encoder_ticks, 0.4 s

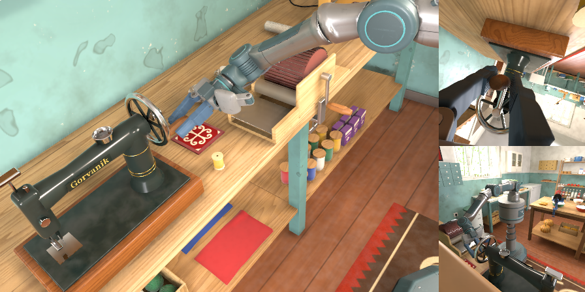R joints 82 82 41 80 60 -119, 350 -795 140, 89 -23 -40, 23 97 -5, 29. Torso joints 267. Camera 803 -160 772, -50 -55 -67, -65 75 -13
2985,2980,2518,2963,2727,691,29,267

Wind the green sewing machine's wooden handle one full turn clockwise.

2993,2975,2522,2947,2799,889,23,267
